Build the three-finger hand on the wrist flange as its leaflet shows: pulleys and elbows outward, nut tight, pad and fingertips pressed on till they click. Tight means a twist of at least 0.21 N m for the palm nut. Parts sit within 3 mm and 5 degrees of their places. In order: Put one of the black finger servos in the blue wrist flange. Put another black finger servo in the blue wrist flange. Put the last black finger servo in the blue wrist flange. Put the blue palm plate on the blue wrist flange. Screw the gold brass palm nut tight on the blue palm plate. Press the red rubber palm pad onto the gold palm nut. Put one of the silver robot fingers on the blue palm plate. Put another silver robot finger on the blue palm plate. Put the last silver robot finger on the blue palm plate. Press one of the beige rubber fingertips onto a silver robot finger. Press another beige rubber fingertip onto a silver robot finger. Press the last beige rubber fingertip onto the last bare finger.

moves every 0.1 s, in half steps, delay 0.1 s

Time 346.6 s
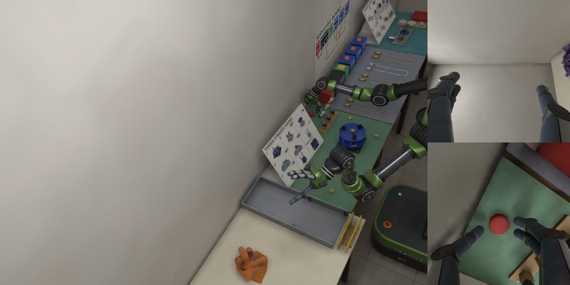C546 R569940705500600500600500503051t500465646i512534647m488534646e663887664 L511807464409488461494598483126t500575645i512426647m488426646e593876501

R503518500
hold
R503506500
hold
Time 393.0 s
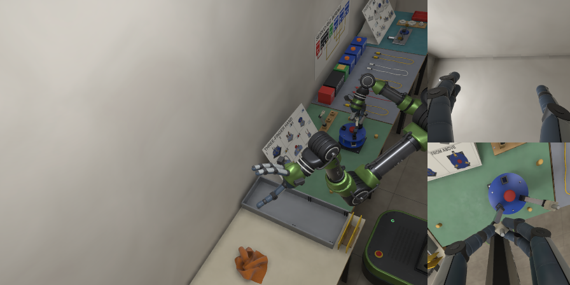C546 R615881618503600503574496567011t500486645i512515647m488514646e696851583 L483731415408487462494598483126t500575645i512426647m488426646e566800452

Rm500491496
hold
hold
R503502500t500505498i500493497m500494498
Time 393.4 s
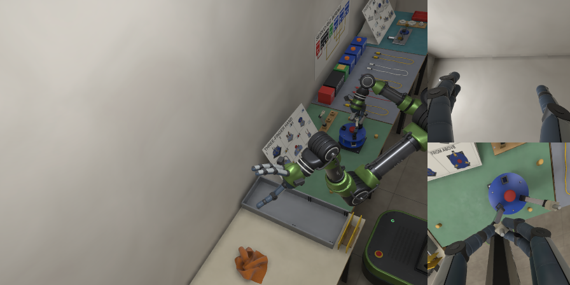C546 R615881618502600503574496567011t500486645i512514646m488514646e696851583 L483731415408488462494598483126t500575645i512426647m488426646e566800452

R503504500500498500500
R503508500t500506498m500495498
R503510500
R503512500
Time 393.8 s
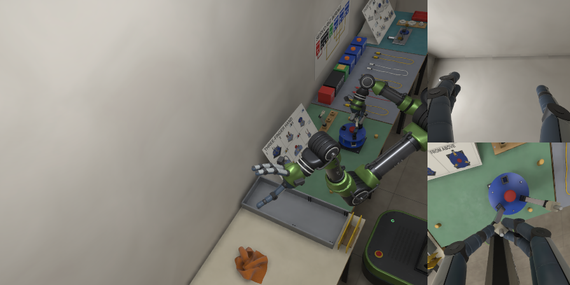C546 R615882618502600503574496568011t500485645i512514646m488514646e696851583 L483731415408487462494598483126t500575645i512426647m488426646e566800452

R503512500
R503510500
Rt500508497
R504506502t500509497i500493498m500494498
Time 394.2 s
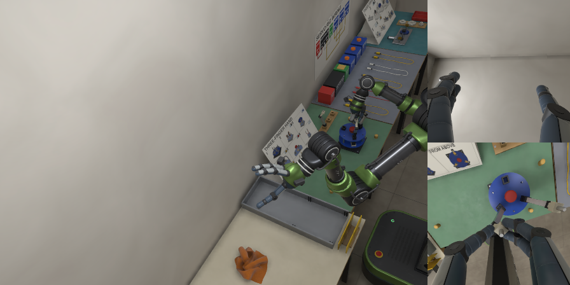C546 R615883618502600503573496568011t500485645i512514646m488513645e696851583 L483731415408488462494598483126t500575645i512426647m488426646e566800452

Rt500510497i500492498
Rm500493498
Rt500510496i500491497
R504504502
R504498502
R504496502
R503494500
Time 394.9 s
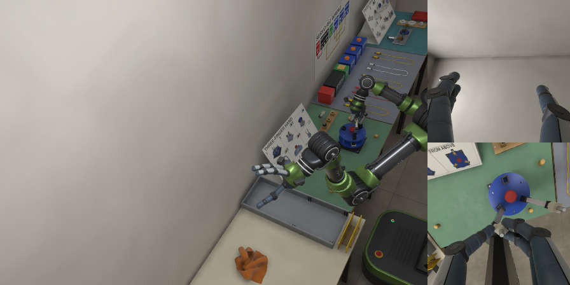C546 R615883618502600503573496568011t500485645i512514646m488513645e696851583 L483731415408488462494598483126t500575645i512426647m488426646e566800452

R503494500t500508497i500492497m500494498
R503494500t500506498i500494498m500495498
R504494499
hold
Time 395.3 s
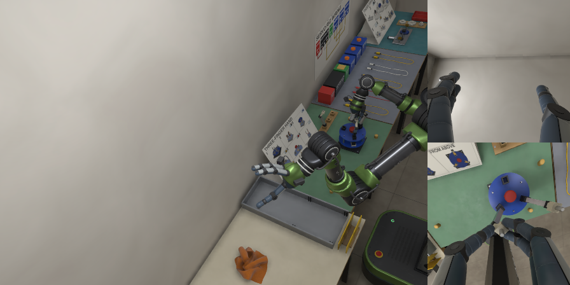C546 R615882618503600503573496568011t500485645i512514646m488513646e696851583 L483731415408488462494598483126t500575645i512426647m488426646e566800452

Rt500507498
hold
hold
R504498502499500501500
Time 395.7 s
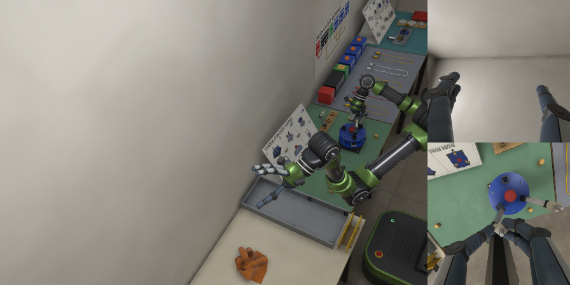C546 R615882618503600503573496568011t500485645i512514646m488513646e696851583 L483731415408487462494598483126t500575645i512426647m488426646e566800452

R504496502497498503500
hold
R504498502497498503500
hold
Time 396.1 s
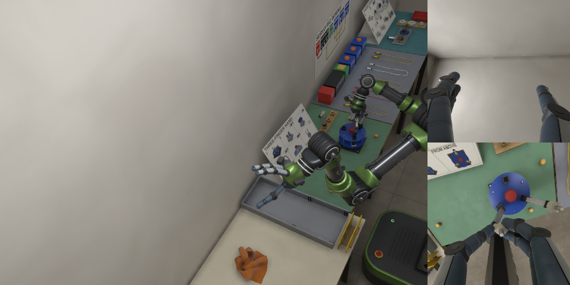C546 R616882618502600502573498568011t500485645i512514646m488513646e696851583 L483731415408488462494598483126t500575645i512426647m488426646e566800452

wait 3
R503498500
R503498500499500501500
hold
hold
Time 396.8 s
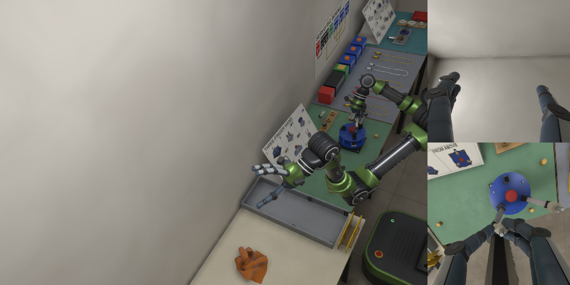C546 R616882618501600501573499569011t500485645i512514646m488513646e696851583 L483731415408488462494598483126t500575645i512426647m488426646e566800452

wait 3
R503500500499500501500
hold
hold
R503498500
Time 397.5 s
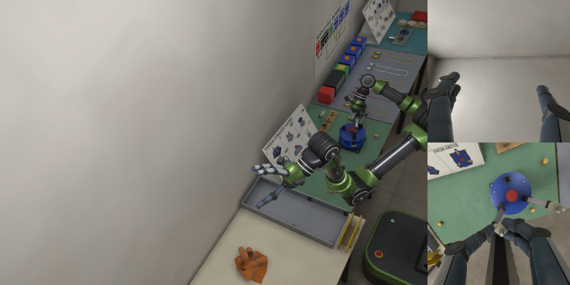C546 R615882618500600500573500569011t500485645i512514646m488513646e696851583 L483731415408488462494598483126t500575645i512426647m488426646e566800452

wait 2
R503500500
R503502500
R503506500
R503510500
R504512502
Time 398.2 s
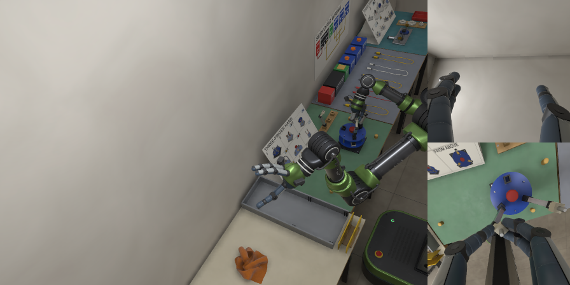C546 R615883618500600500573500569011t500485645i512514646m488513646e696851583 L483731415408488462494598483126t500575645i512426647m488426646e566800452

R504510502t500508497m500496499
hold
R503502500
hold
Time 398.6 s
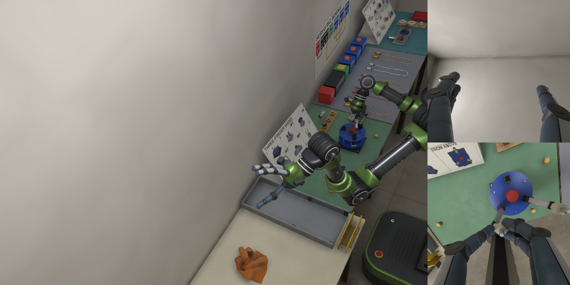C546 R615884618500600500573500569011t500485645i512514646m488514646e697851583 L483731415408488462494598483126t500575645i512426647m488426646e566800452

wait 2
R503510500
R503518500
R503522500
R503518500
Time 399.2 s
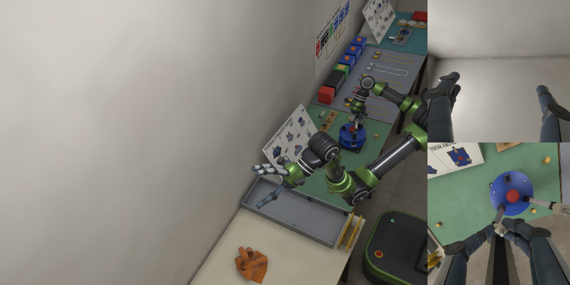C546 R615886618500600500573500569011t500485645i512514646m488514646e697851582 L483731415408488462494598483126t500575645i512426647m488426646e566800452

hold
hold
hold
R504502502t500506498i500495499m500496499
Rt500502500i500498500m500499500
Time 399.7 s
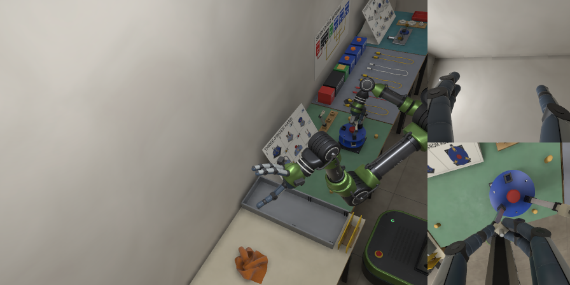C546 R615888618500600500573500569012t500485645i512515647m488514646e698851582 L483731415408487462494598483126t500575645i512426647m488426646e566800452

Rt500499500i500501500m500501500
Rt500498500i500502500m500502500
Rt500497500i500503500m500504500
Rt500496500i500504500m500505500
Rt500492500i500508500m500508500
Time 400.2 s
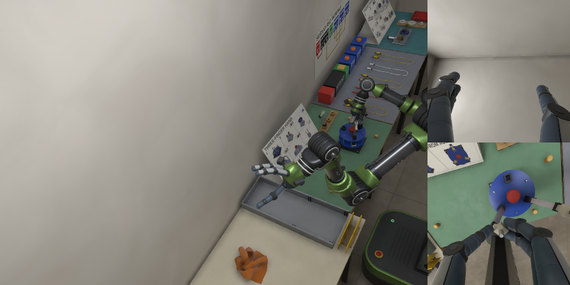C546 R616888618500600500573500569017t500482646i512517647m488517646e698851582 L483731415408488462494598483126t500575645i512426647m488426646e566800452

R503498500i500506500
hold
hold
hold
hold
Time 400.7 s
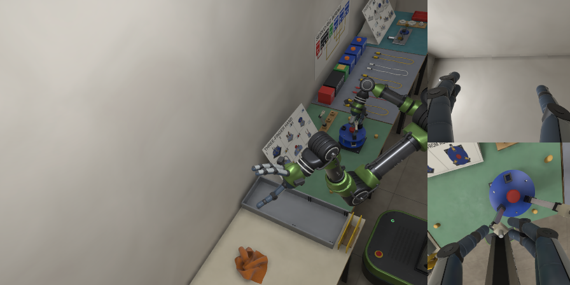C546 R616888618500600500573500569031t500475646i512523647m488524646e698851582 L483731415408487462494598483126t500575645i512426647m488426646e566800452

R503466503
R500432508500504500500
R484408530500512500500
R466410555500522500500
R446436584499528499500
